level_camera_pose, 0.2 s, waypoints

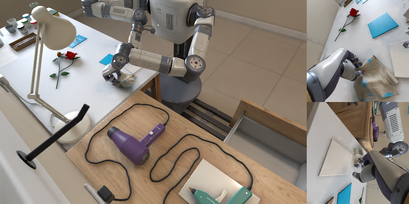R -185 637 848, -61 77 -19, 30 0 -95, 8, tips 15 31 125, 15 63 126, 7 43 75, -10 40 66, -22 39 60. L -258 680 711, 4 100 -1, 95 -4 -32, 13, tips 15 -30 125, 24 -58 126, 6 -58 126, -10 -40 66, -22 -39 59. Base. Camera 1445, -6 78 63, 100 8 0
R454659462439577481530500405008t500500500i500500500m500500500r500500500l500500500 L435670428504600499595496468013t500500500i500500500m500500500r500500500l500500500 B500500500

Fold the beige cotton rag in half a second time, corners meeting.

Ri500500501 L435671428504600499595496468002t500494500i500506500m500506500
